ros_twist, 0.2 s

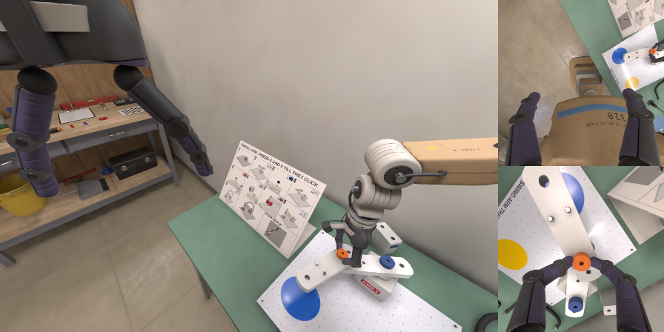R 322 -340 158, 0 0 -100, 97 -23 0, 22, tips 0 -19 145, 0 20 146. L 276 64 546, 0 0 -100, 0 -100 0, 126, tips 0 75 146, 0 -74 147. Base. Camera 102 -22 663, 79 -18 -58, -22 -98 0

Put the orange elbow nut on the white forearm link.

right_twist: {linear: {x: 0.001, y: 0.001, z: 0.005}, angular: {x: 0.00, y: 0.00, z: 0.04}}
right_gripper: {position: 0.008}
right_thumb: {thumb_x: 0.000, thumb_y: -0.051, thumb_z: 0.023}
right_index: {index_x: 0.000, index_y: 0.077, index_z: 0.039}
left_twist: {linear: {x: 0.000, y: 0.000, z: 0.000}, angular: {x: 0.00, y: 0.00, z: 0.00}}
left_gripper: {position: 0.126}
left_thumb: {thumb_x: 0.000, thumb_y: 0.000, thumb_z: 0.000}
left_index: {index_x: 0.000, index_y: 0.000, index_z: 0.000}
cmd_vel: {linear: {x: 0.000, y: 0.000}, angular: {z: 0.00}}
